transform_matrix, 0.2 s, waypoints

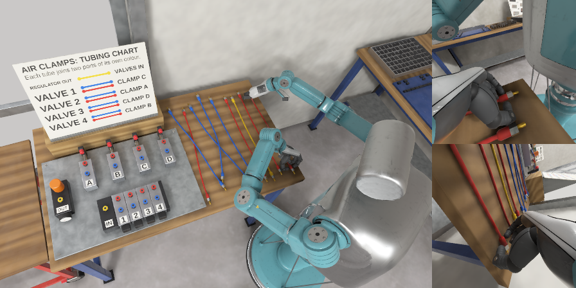R 711 -242 2, 45 -21 -87, 37 93 -3, 11, tips 17 29 106, 17 66 108, 6 43 74. L 314 -76 -2, -45 21 -87, 37 93 3, 11, tips 18 -28 107, 17 -66 108, 6 -43 74. Base. Camera 260 646 1125, 28 -43 -86, -70 -71 12
right matrix: -0.811 0.375 0.450 0.711 0.309 0.927 -0.214 -0.242 -0.497 -0.034 -0.867 0.002; gripper: 0.011; thumb: 0.017 0.029 0.106; index: 0.017 0.066 0.108; middle: 0.006 0.043 0.074
left matrix: -0.811 0.371 -0.452 0.314 0.305 0.928 0.213 -0.076 0.499 0.035 -0.866 -0.002; gripper: 0.011; thumb: 0.018 -0.028 0.107; index: 0.017 -0.066 0.108; middle: 0.006 -0.043 0.074
base: 0.000 0.000 0.000

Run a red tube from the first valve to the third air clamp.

right matrix: -0.810 0.375 0.451 0.711 0.309 0.926 -0.215 -0.242 -0.498 -0.035 -0.866 -0.002; gripper: 0.005; thumb: 0.017 0.034 0.106; index: 0.017 0.061 0.108; middle: 0.006 0.043 0.075
left matrix: -0.811 0.371 -0.453 0.314 0.305 0.928 0.213 -0.076 0.499 0.035 -0.866 -0.005; gripper: 0.005; thumb: 0.018 -0.033 0.107; index: 0.018 -0.061 0.108; middle: 0.006 -0.043 0.075
